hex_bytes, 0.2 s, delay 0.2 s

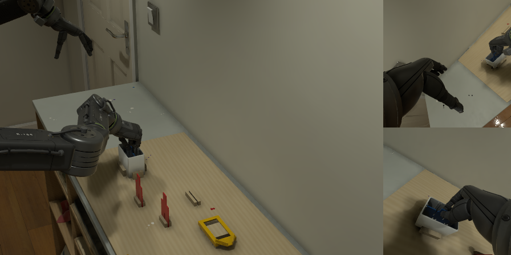R -173 815 1381, -1 98 22, 94 -7 33, 0, tips 13 33 104, 14 44 105, 5 38 54, -8 35 48, -19 35 44. L -353 582 1540, 0 100 0, -95 0 -31, 81, tips 13 10 103, 18 -89 104, 3 -90 105, -11 -90 102, -24 -88 86. Base. Camera 1767, 0 48 88, 100 -1 0

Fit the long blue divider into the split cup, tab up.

80C8107B5800800800FFF7FC7EC8017FF815802800800800800800800800800800800800800800800800000800800800800800800800800800800800800800800800800800800
